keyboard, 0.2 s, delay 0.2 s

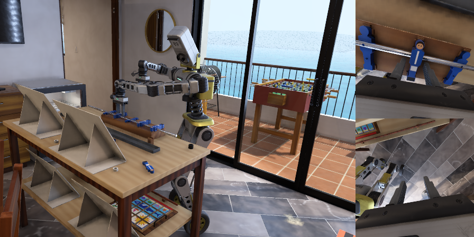R -261 422 2147, 0 100 0, -77 0 64, 46. L -376 533 1847, 0 100 0, -77 0 64, 46. Base. Camera 610, 1 29 96, 100 -5 0

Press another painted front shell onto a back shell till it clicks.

L> r17
